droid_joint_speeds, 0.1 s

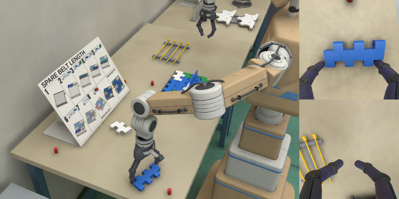R joints 122 30 -129 89 -68 27 -25, 441 -307 1003, 0 0 -100, -98 18 0, 24, tips 0 -21 146, 0 20 146. L joints 105 71 -126 77 -69 9 -10, 331 583 876, 0 0 -100, 27 96 0, 108, tips 0 63 146, 0 -62 146. Torso joints 524. Base. Camera -63 1286 1830, 37 -70 -61, -88 -47 0

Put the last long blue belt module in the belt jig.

[0.00, 0.00, 0.00, 0.00, 0.00, 0.00, 0.00, 0.81, 0.000, 0.000, 0.000, 0.000, 0.000, 0.000, 0.00, 0.00, 0.00, 0.00, 0.00, 0.00, 0.00, 0.30, 0.000, 0.040, 0.010, 0.000, 0.000, 0.020, 0.000, 0.000, 0.000, 0.00]
